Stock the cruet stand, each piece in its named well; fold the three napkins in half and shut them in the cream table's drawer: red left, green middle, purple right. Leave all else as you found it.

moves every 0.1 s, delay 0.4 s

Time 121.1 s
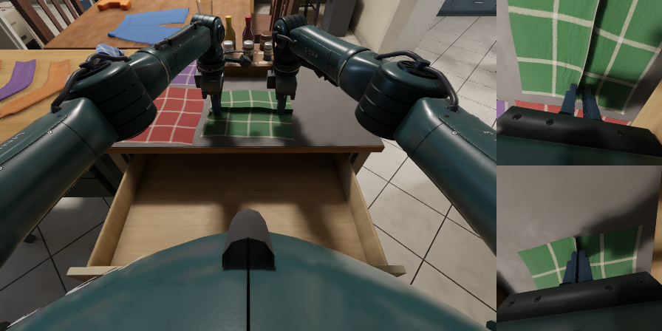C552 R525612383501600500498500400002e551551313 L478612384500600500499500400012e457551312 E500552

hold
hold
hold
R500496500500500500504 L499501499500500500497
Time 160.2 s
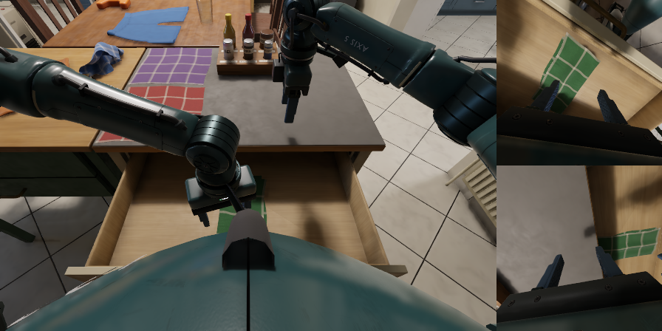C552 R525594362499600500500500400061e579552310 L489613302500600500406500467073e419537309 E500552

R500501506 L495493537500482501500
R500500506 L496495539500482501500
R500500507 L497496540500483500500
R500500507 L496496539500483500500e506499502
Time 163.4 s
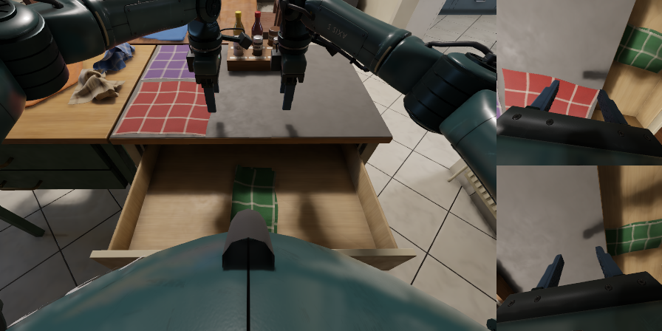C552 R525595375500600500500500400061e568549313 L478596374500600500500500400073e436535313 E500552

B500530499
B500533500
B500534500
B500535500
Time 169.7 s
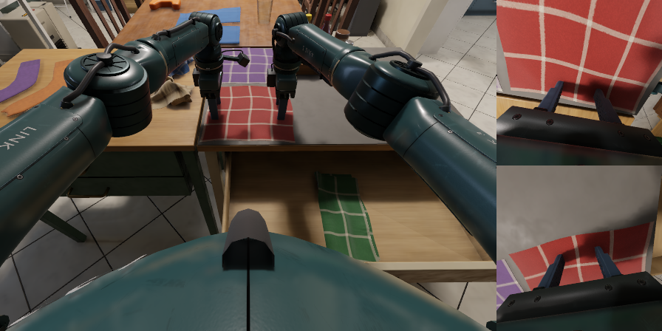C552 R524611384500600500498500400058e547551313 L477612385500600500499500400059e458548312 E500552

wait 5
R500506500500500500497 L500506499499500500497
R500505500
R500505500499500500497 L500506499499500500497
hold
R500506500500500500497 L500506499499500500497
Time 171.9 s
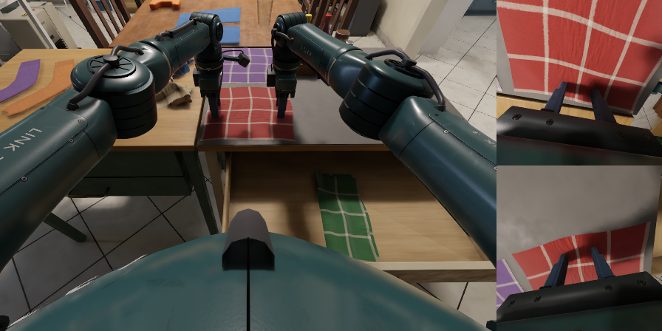C552 R524611385500600500498500400043e545550313 L477612385500600500499500400044e460549312 E500552

L500506499
R500505500499500501497 L500506499499500500497
R500506500
R500506500500500500497 L500506499499500499497
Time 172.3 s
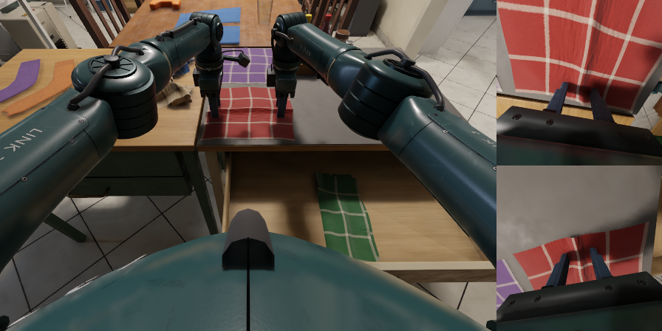C552 R524611385500600500498500400038e545550313 L477612385500600500498500400041e460549312 E500552

hold
R501505500499500500497 L500506499499500500497
hold
R500506500500500500497 L500506499499500500497
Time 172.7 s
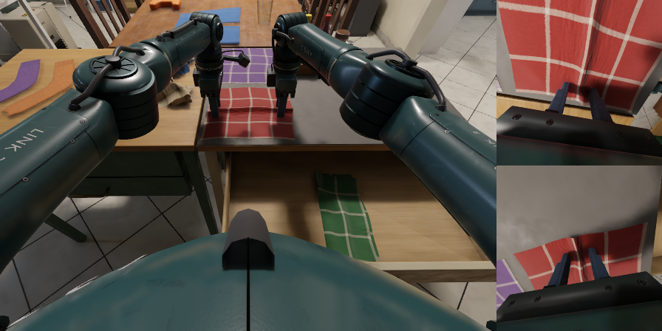C552 R524611385500600500498500400034e545550313 L477612385500600500499500400037e461549312 E500552

hold
R500505500499500500497 L500506499499500500497
hold
R500506500500500500497 L500506499499500500497
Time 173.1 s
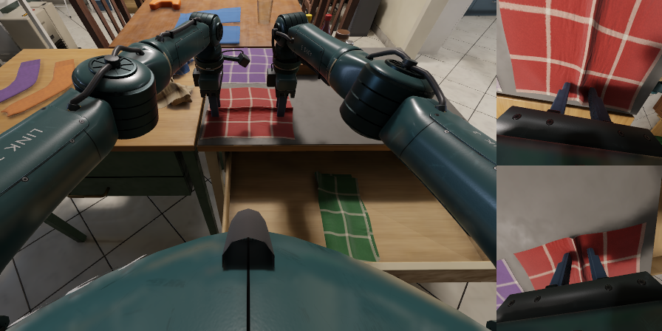C552 R524611385500600500498500400029e545550313 L477612385500600500499500400033e460549312 E500552

hold
R501505499499500500497 L500506499499500500497
hold
R500506500500500500497 L500506499499500500497
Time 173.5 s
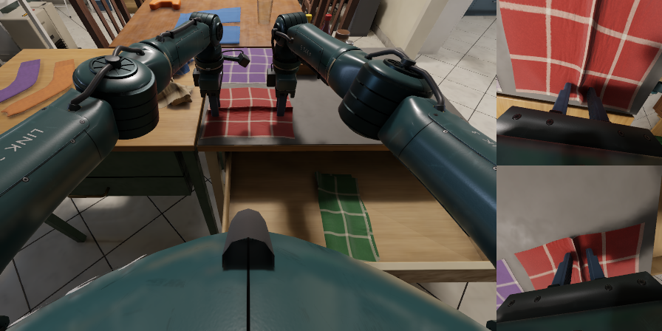C552 R524611385500600500498500400025e545550313 L477612385500600500499500400029e461549312 E500552

hold
R501506500499500500497 L500506499499500500497
hold
R500505500500500500497 L500506500499500500497
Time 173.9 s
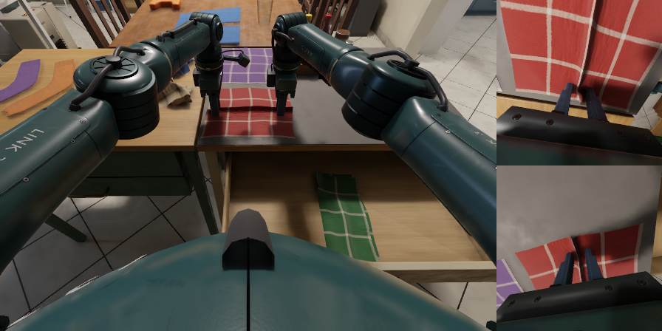C552 R524611384500600500498500400021e546550313 L477612384500600500499500400025e461549312 E500552

hold
R501506500499500500497 L500506499499500500497
hold
R501506500500500500497 L500506499499500500497
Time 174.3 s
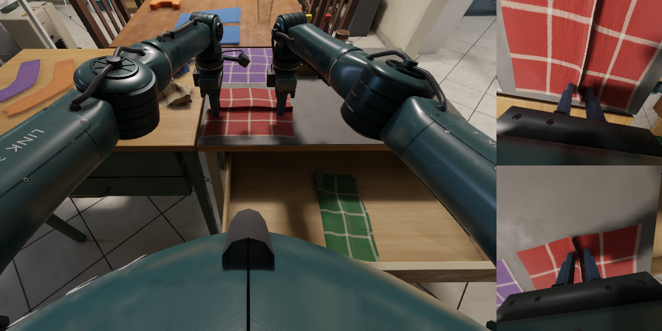C552 R524611384500600500498500400017e546550313 L477612385500600500499500400021e461549312 E500552

R501505500
R501506500499500500497 L500506499499500500497
hold
R500506500500500500497 L500506499499500500497
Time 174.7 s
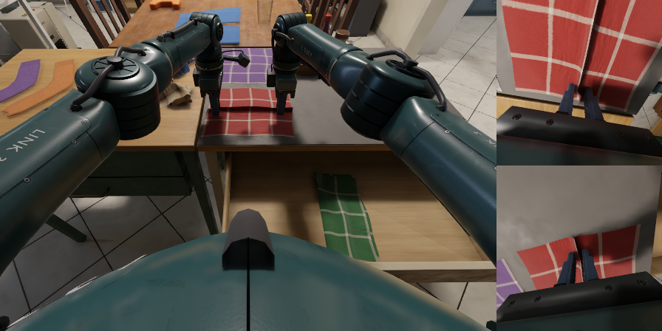C552 R524611384500600500498500400012e546550313 L477612384500600500499500400017e461549312 E500552

R500505500
L500506499499500500497
R501506500499500500497
hold
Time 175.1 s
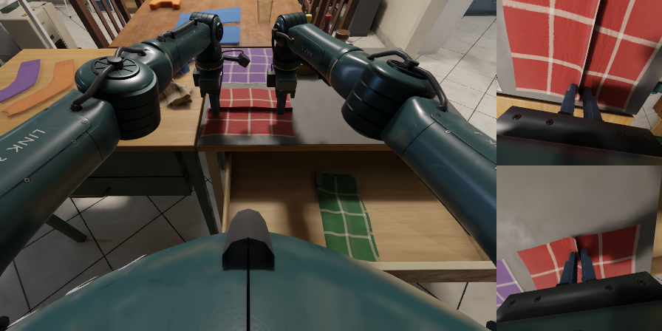C552 R524611384500600500498500400005e546550313 L477612384500600500499500400013e461549312 E500552

L500505500499501500497
L500506500
hold
R500505500499500500508
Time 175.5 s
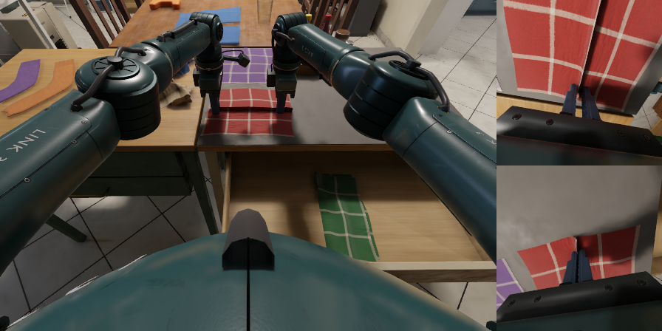C552 R524611384500600501498501400002e547551313 L477612384500600500499500400012e461549312 E500552

hold
R501506500
hold
hold
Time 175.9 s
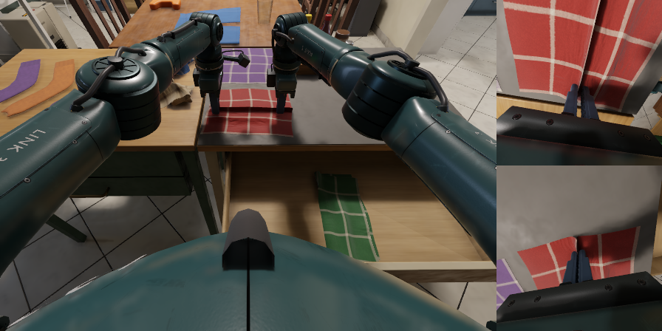C552 R524611384500600500498500400002e546550313 L477612384500600500498500400009e461549312 E500552

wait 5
R501501499500500500504 L500501500499500499497e484496503
R501496498 L500496499e476492504
R501489497 L499490498500500500500
R501483497 L499483498500500500497
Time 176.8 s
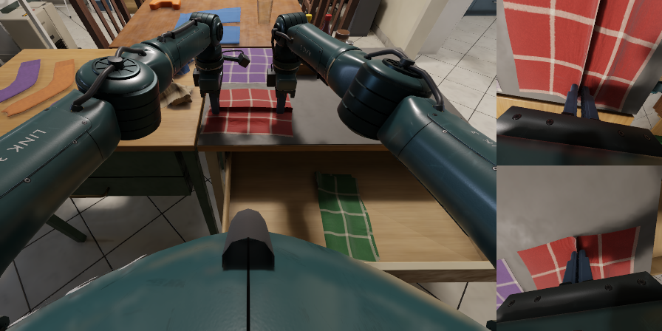C552 R524611385500600500498500400002e544550313 L477612384500600500498500400009e461549312 E500552

R500482497 L499481498
R501481497 L499480497
R500480496 L499480496500499500504
R501480495 L499479495
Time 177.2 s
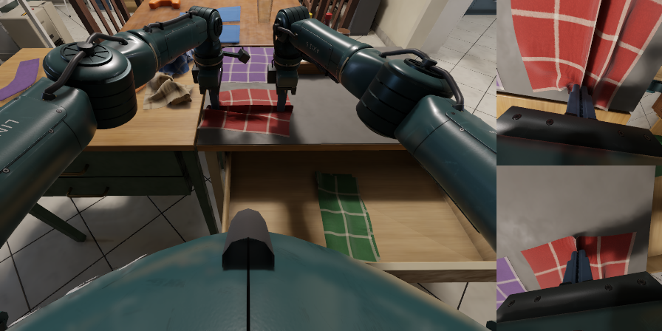C552 R524608383500600500498500400002e551550313 L477608383500600499498499400002e454546313 E500552

R501480494 L499480494500500500500
R501481493 L499481493
R500481492 L499482492
R501481491 L499482491
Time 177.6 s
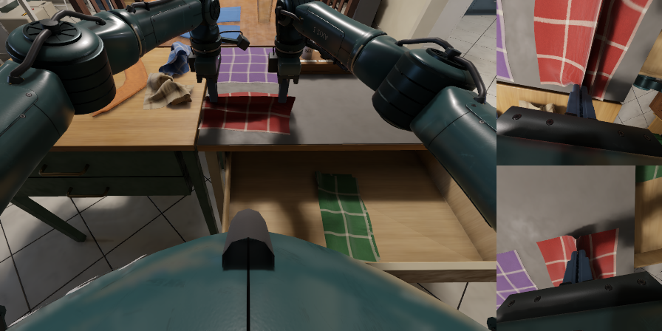C552 R524599382500600500499500400002e556547314 L477599382501600499499499400002e448540314 E500552

R501482490 L499482490
R501483490 L499483490
R501484491 L499484491
R501486492 L499486492
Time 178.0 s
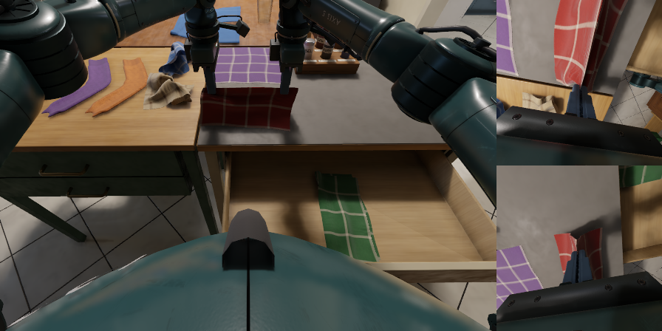C552 R524590379500600500498500400002e562545314 L477591379501600500499500400002e441535313 E500552

R501490493 L499489493
R501493495 L499493495
L499497498
hold
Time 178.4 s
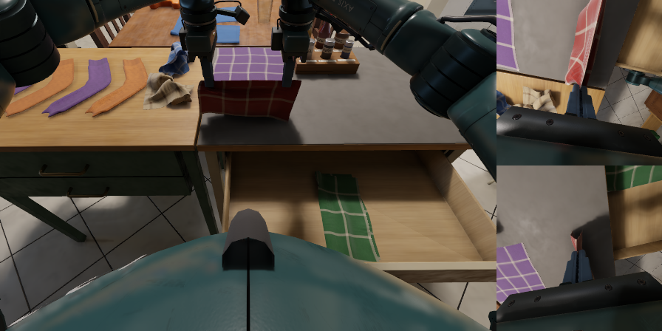C552 R524583374500600500499500400002e566542314 L477584375501600499499500400002e436530312 E500552

hold
R500500500
hold
hold
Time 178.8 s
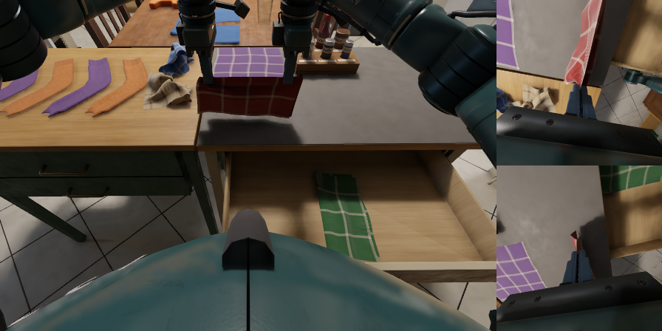C552 R524580373500600500498500400002e568541313 L477581373501600499499499400002e434528312 E500552

R501501500
hold
hold
hold
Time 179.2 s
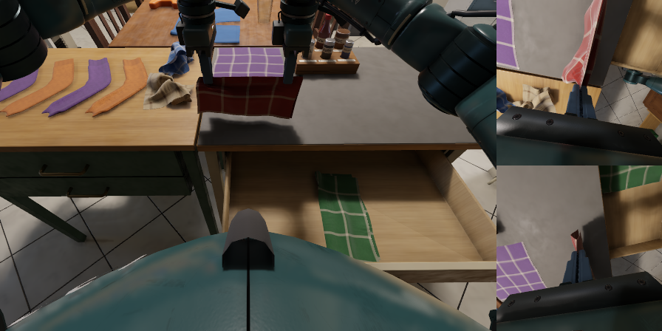C552 R524580373500600500498500400002e568541313 L477581373501600499499499400002e434528312 E500552

hold
hold
hold
hold
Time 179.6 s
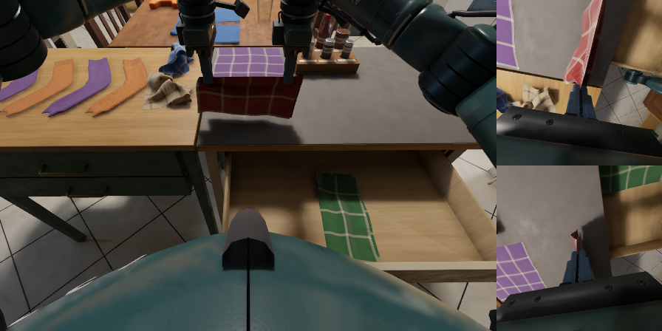C552 R524580373500600500498500400002e568541313 L477581373501600499499499400002e434528312 E500552

hold
hold
R501501499 L499501499
R502501495 L501501494
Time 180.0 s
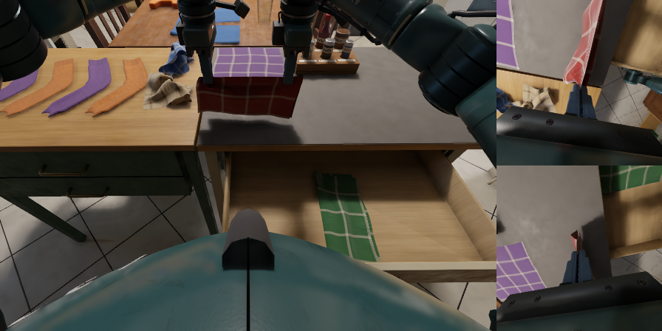C552 R524580373500600500498500400002e568541313 L477581373501600499499499400002e434528312 E500552

R505501489 L503500488500499501500
R507501483500499500500 L505500481e487493497
R507501479500498500500 L506500476500499500500e485492496
R508500475500498499500e527498493 L507500473500498500500
R509501473500498499500e528493492 L508500471
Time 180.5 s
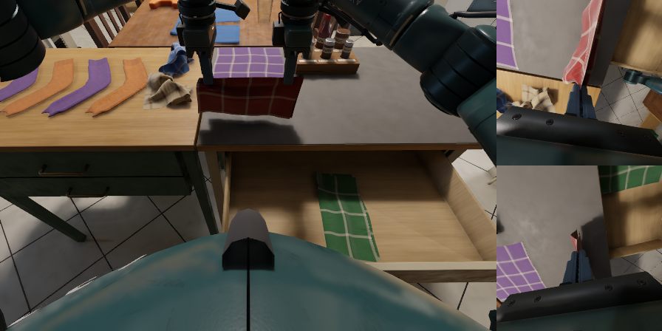C552 R525580372500600500498500400002e570541313 L478581372501600499499499400002e433528312 E500552

R509500472499498500500e527492491 L509500470499498501500
R509501472499498500500e524497491 L508501470499498501500
R510501472499498500500 L508501470500498500500
R510501472499497500500 L509501469500497500500
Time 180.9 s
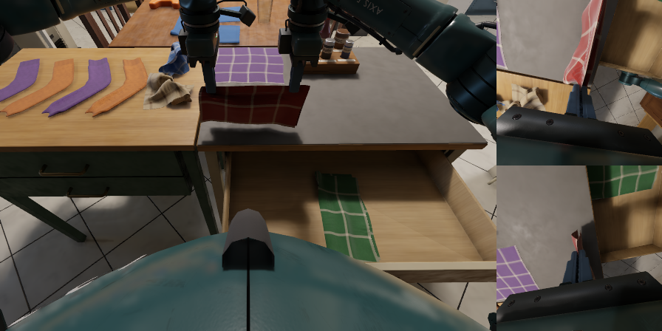C552 R527580363500600501501501400002e580543311 L480581362501600500501500400002e426525310 E500552

R511502474499496499500 L511501470499497500500
R513504474499495499500 L511502471499496500500
R515504475499494500500 L512503471500495501500
R516504477500492500500 L513503471500494501500
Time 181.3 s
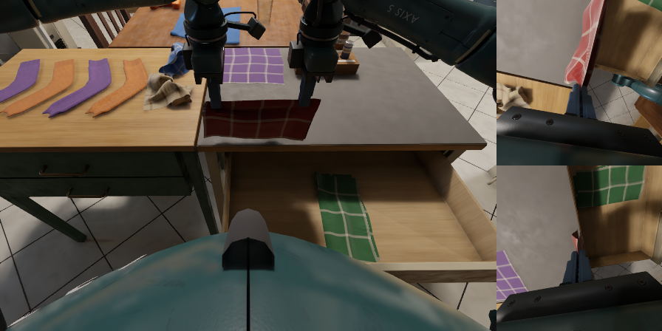C552 R531581351500600501504501400002e591542307 L484581349500600500504500400002e421523308 E500552

R518507479500490499500 L514504472499494501500
R518509481499489499500 L514505473499493500500e508495501
R517511487499488499500 L514507473499492500500
R515512492500487499500 L514508473499491501500
